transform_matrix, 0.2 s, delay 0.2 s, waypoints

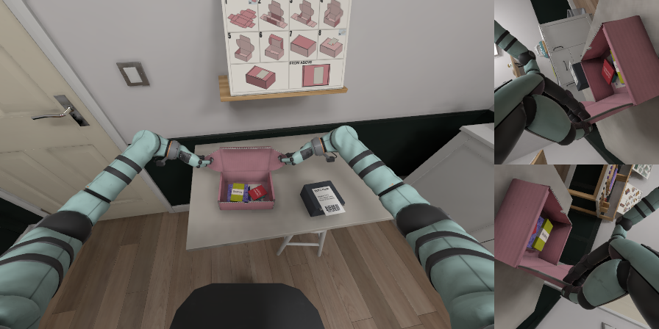R 575 -139 936, 58 58 -58, -71 71 -1, 1, tips 12 30 104, 18 41 104, 4 47 105. L 567 149 931, 60 -55 -58, 68 74 0, 1, tips 12 -30 104, 18 -40 104, 3 -46 105. Base. Head 0 42. Camera 131 0 1391, 67 0 -74, 0 -100 0
right matrix: -0.402 -0.709 0.579 0.575 -0.411 0.705 0.577 -0.139 -0.818 -0.006 -0.575 0.936; gripper: 0.001; thumb: 0.012 0.030 0.104; index: 0.018 0.041 0.104; middle: 0.004 0.047 0.105
left matrix: -0.427 0.676 0.601 0.567 0.390 0.737 -0.552 0.149 -0.816 -0.002 -0.578 0.931; gripper: 0.001; thumb: 0.012 -0.030 0.104; index: 0.018 -0.040 0.104; middle: 0.003 -0.046 0.105
base: 0.000 0.000 0.000
head: 0.000 0.735

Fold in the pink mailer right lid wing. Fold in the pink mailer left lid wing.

right matrix: -0.502 -0.485 0.716 0.552 -0.280 0.874 0.396 -0.126 -0.818 -0.001 -0.575 0.934; gripper: 0.000; thumb: 0.014 0.043 0.100; index: 0.017 0.035 0.101; middle: 0.003 0.042 0.102
left matrix: -0.514 0.444 0.734 0.545 0.259 0.896 -0.360 0.137 -0.818 0.005 -0.575 0.930; gripper: 0.000; thumb: 0.015 -0.042 0.100; index: 0.017 -0.035 0.102; middle: 0.004 -0.040 0.103
base: 0.001 0.000 -0.001
head: 0.000 0.736
